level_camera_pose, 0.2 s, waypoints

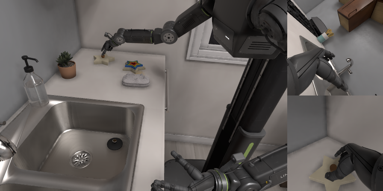R -245 492 1176, -57 81 -14, -24 0 97, 37, tips 13 5 105, 13 73 106, 5 36 62, -9 34 55, -18 33 50. L 76 400 266, -85 -17 50, 50 3 86, 81, tips 13 10 103, 18 -89 104, 3 -89 105, -11 -90 102, -24 -88 86. Base. Camera 1472, 3 58 82, 100 -5 0
R439623544443581486476500597037t500500500i500500500m500500500r500500500l500500500 L519600316415483550550503586081t500500500i500500500m500500500r500500500l500500500 B500500500

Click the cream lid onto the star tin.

R439626544443581487477500597028t500506500i500493500
